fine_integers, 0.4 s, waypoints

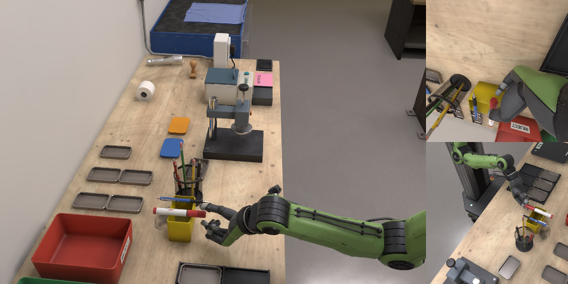R 606 -401 85, 88 -46 -7, -5 6 -100, 21, tips 15 21 124, 15 72 125, 6 43 75, -10 40 66. Camera 501 381 869, 9 -81 -58, -99 -11 0
60566,-40053,8472,-9467,16288,-14859,2124,1505,2146,12448,1495,7212,12548,624,4327,7463,-992,4013,6608

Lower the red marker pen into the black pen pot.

61007,-40406,8472,-9479,16288,-14860,2103,1511,2286,12449,1487,7123,12549,613,4334,7458,-992,4013,6689
